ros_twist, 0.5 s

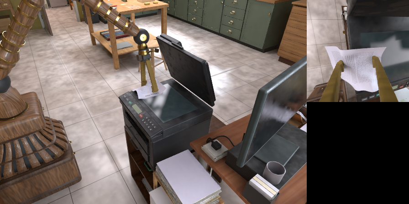R 857 -421 843, 0 -22 -98, 4 -97 22, 124. Camera 311 -1480 1585, 38 71 -59, 87 -49 -3

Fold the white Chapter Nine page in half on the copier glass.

twist: {linear: {x: 0.000, y: -0.008, z: -0.025}, angular: {x: -0.59, y: -0.02, z: 0.00}}
gripper: {position: 0.123}
